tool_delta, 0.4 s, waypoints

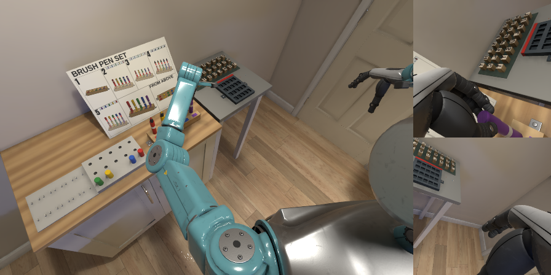R 557 441 492, 0 100 0, -10 0 99, 96, tips 15 -12 123, 21 106 124, 4 106 125. L -32 597 630, 1 100 4, 18 3 -98, 11, tips 15 -33 124, 24 -58 125, 7 -60 125. Base. Camera 742, 5 82 56, 100 -6 0

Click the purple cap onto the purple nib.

R500500500 L500500495500500500489t502483494i498508497m499509496 B500500500
